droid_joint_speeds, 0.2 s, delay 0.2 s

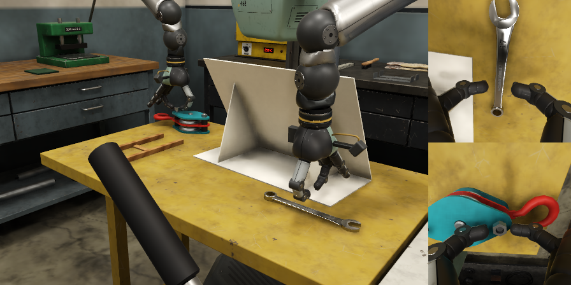R joints 95 28 -120 129 -65 -13 -112, 345 -119 921, 0 0 -100, 50 -87 0, 26, tips 0 -23 129, 23 101 131, 0 21 131, -23 100 131. L joints 106 89 -129 97 -71 0 -62, 344 565 905, -8 -3 -100, 93 34 -9, 28, tips 0 24 129, 23 -100 131, 0 -22 131, -23 -103 129. Torso joints 823. Base. Camera 864 1139 1263, -44 -84 -32, -89 46 0

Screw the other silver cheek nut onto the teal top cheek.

[0.00, -0.01, 0.00, 0.00, 0.00, 0.00, 0.00, 0.90, 0.000, 0.008, 0.000, 0.000, 0.000, 0.000, 0.000, -0.020, 0.000, 0.000, 0.000, 0.000, 0.00, 0.00, 0.00, 0.00, 0.00, 0.00, 0.00, 0.78, 0.000, 0.000, 0.000, 0.000, 0.000, 0.000, 0.000, 0.000, 0.000, 0.000, 0.000, 0.000, 0.000, 0.000, 0.000, 0.00]
